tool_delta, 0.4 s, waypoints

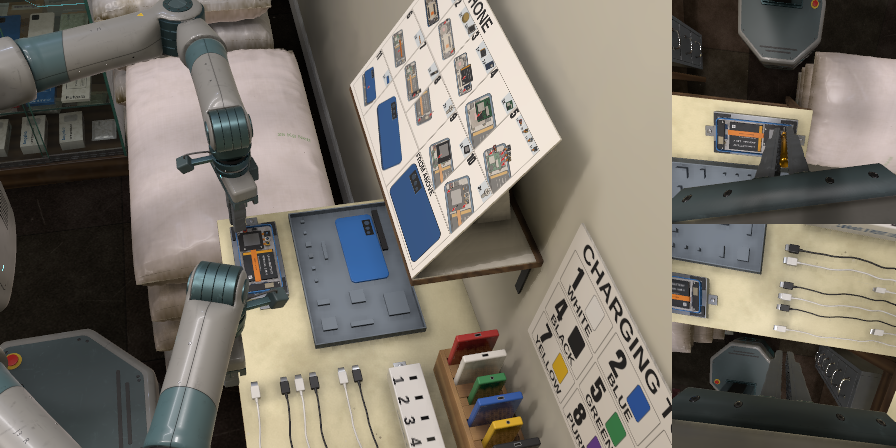R -121 1108 547, 0 100 0, 21 0 -98, 8. L -142 1158 906, 0 100 0, -44 0 90, 10. Base. Camera 1219, 4 79 62, 100 -5 0

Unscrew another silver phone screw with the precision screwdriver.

R500500500500500500501 L499499502500500374490 B500500500
